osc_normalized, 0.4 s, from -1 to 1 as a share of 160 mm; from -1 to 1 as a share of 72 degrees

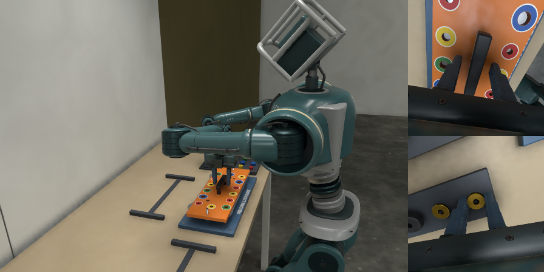R 531 -298 26, 0 2 -100, -3 100 2, 27. L 346 -31 88, 0 0 -100, -99 -13 0, 44. Base. Camera -129 1049 699, 42 -84 -34, -90 -44 -4

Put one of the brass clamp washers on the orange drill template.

[-0.060, 0.032, 0.200, 0.000, 0.000, 0.000, 0.75, -0.026, 0.242, 0.376, -0.001, 0.001, 0.051, 0.20, 0.000, 0.000, 0.000]
